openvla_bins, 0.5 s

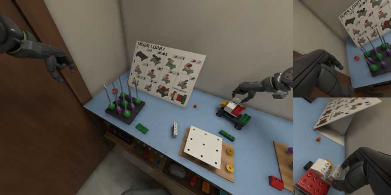R 462 5 565, 0 69 72, -62 -57 55, 16, tips 14 19 104, 12 58 105, 5 38 53, -9 36 47, -18 35 43. L -269 -77 377, -1 70 71, -17 70 -69, 28, tips 12 -11 104, 12 -68 105, 5 -36 62, -8 -33 55, -18 -32 50. Base. Head 0 46. Camera 524, 0 -70 -72

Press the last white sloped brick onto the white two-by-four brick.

127 127 128 128 128 128 1 127 128 128 128 128 128 128 128 128 128 128 128 128 128 128 128 128 128 128 128 128 89 128 128 128 128 128 128 128 128 128 128 128 128 128 128 128 128 128 128 128 128
